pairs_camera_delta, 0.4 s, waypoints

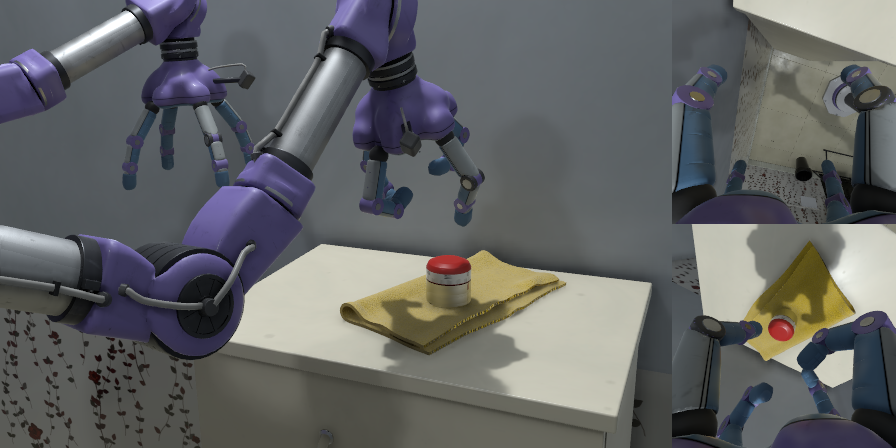R 120 -23 986, 28 83 48, -69 -17 70, 89, tips 0 -55 179, 34 0 132, 0 54 179, -34 0 132. L -241 -93 1259, 6 96 27, 57 18 -80, 195, tips 0 110 179, 110 0 179, 0 -110 179, -110 0 179. Camera 404, -3 -96 -27

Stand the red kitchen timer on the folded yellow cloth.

R: position x=-2 y=-7 z=-4 rotation rx=-0.3 ry=-0.1 rz=+0.3 grip=+1 thumb thumb_x=+0 thumb_y=+0 thumb_z=+0 index index_x=+0 index_y=+0 index_z=+0 middle middle_x=+0 middle_y=+0 middle_z=+0 ring ring_x=+0 ring_y=-1 ring_z=+0 | L: position x=+0 y=+0 z=+0
